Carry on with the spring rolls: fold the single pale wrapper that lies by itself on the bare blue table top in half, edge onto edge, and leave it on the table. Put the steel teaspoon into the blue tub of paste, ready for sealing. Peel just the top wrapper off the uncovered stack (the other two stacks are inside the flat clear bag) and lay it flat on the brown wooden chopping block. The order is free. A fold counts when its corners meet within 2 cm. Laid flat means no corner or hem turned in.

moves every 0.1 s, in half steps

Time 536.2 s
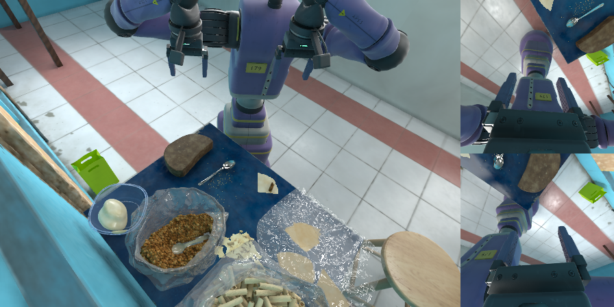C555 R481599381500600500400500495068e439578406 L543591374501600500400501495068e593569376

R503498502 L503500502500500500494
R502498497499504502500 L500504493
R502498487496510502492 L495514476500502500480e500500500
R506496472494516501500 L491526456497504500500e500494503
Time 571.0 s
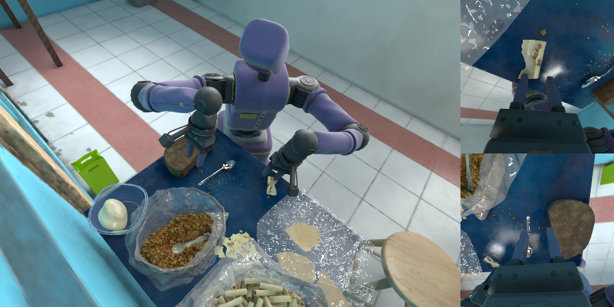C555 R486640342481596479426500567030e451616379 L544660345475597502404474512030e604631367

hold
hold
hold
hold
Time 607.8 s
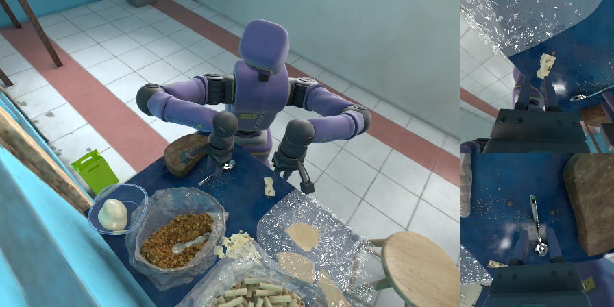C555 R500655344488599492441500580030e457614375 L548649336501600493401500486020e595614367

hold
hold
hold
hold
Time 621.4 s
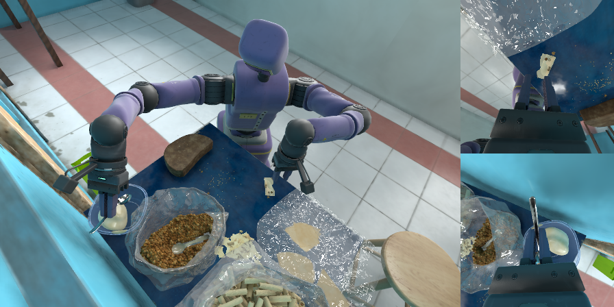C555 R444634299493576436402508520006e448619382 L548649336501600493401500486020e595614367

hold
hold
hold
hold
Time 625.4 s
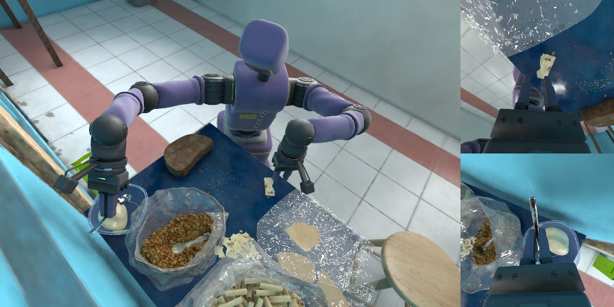C555 R444634299493576436402508520006e448619382 L548649336501600493401500486020e595614367

hold
hold
hold
hold
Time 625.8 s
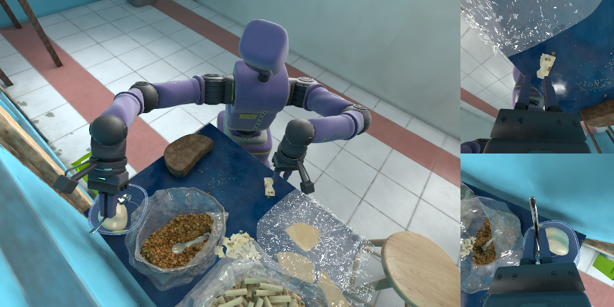C555 R444634299493576436402508520006e448619382 L548649336501600493401500486020e595614367

hold
hold
hold
hold
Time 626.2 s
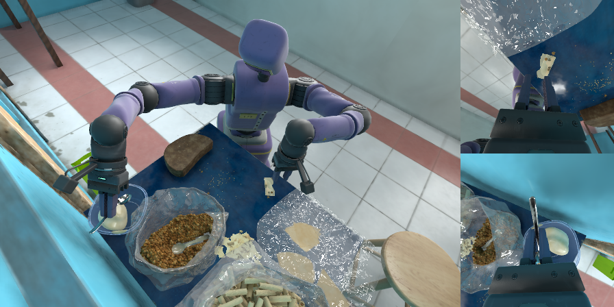C555 R444634299493576436402508520006e448619382 L548649336502600493401500486020e595614367

hold
hold
hold
hold
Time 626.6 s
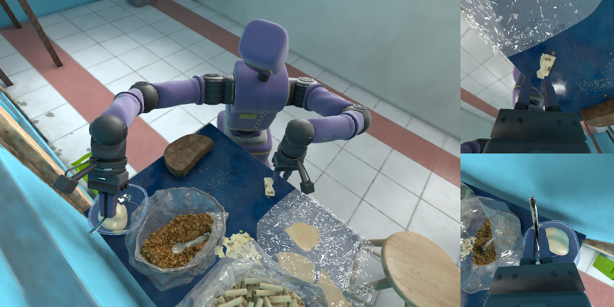C555 R444634299493576436402508520006e448619382 L548649336501600493401500486020e595614367

hold
hold
hold
hold
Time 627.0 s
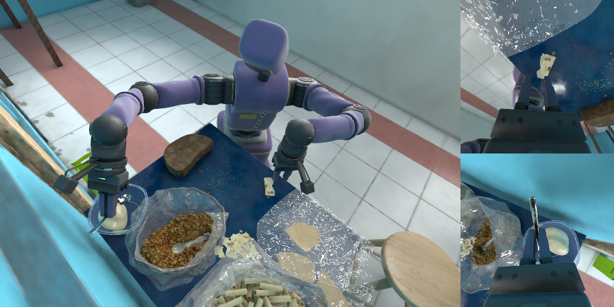C555 R444634299493576436402508520006e448619382 L548649336501600493401500486020e595614367

hold
hold
hold
hold
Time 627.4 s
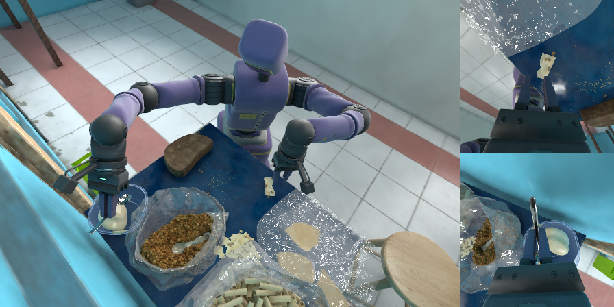C555 R444634299493576436402508520006e448619382 L548649336501600493401500486020e595614367

hold
hold
hold
hold
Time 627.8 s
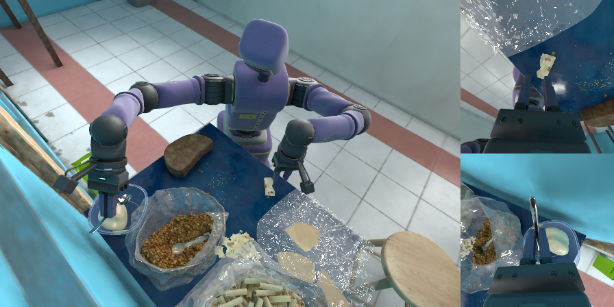C555 R444634299493576436402508520006e448619382 L548649336501600493401500486020e595614367

hold
hold
hold
hold
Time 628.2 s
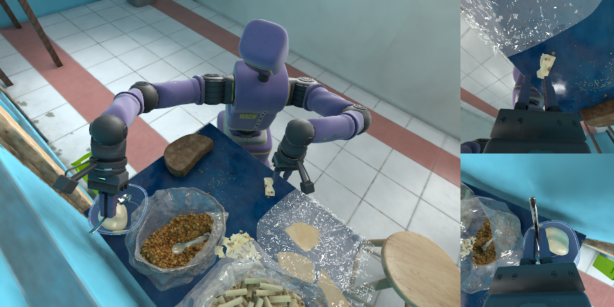C555 R444634299493576436402508520006e448619382 L548649336501600493401500486020e595614367

hold
hold
hold
hold
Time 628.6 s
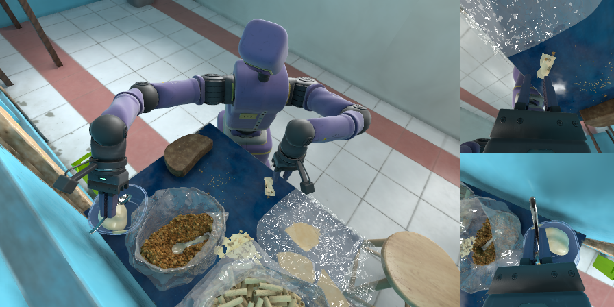C555 R444634299493576436402508520006e448619382 L548649336502600493401500486020e595614367

hold
hold
hold
hold
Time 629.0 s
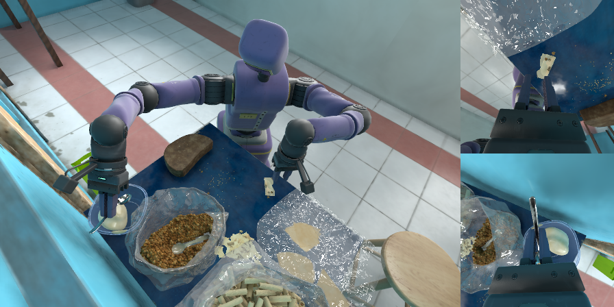C555 R444634299493576436402508520006e448619382 L548649336501600493401500486020e595614367

hold
hold
hold
hold
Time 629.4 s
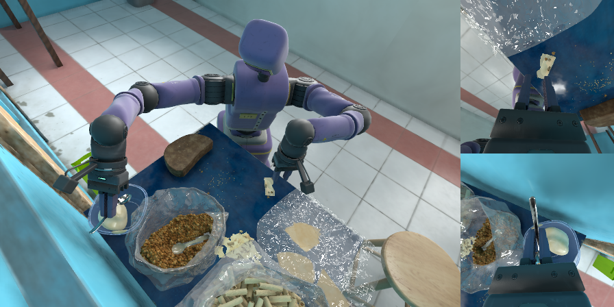C555 R444634299493576436402508520006e448619382 L548649336501600493401500486020e595614367

hold
hold
hold
hold
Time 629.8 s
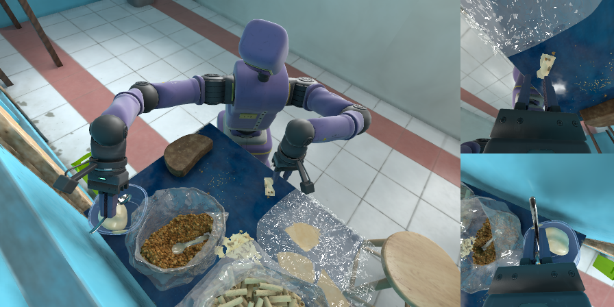C555 R444634299493576436402508520006e448619382 L548649336501600493401500486020e595614367

hold
hold
hold
hold
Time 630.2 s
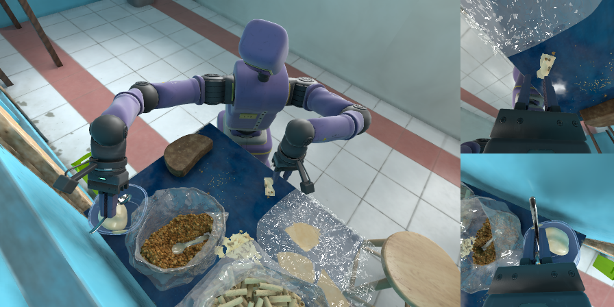C555 R444634299493576436402508520006e448619382 L548649336501600493401500486020e595614367

hold
hold
hold
hold
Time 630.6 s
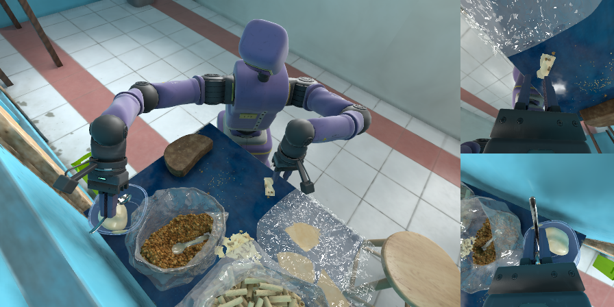C555 R444634299493576436402508520006e448619382 L548649336501600493401500486020e595614367

hold
hold
hold
hold
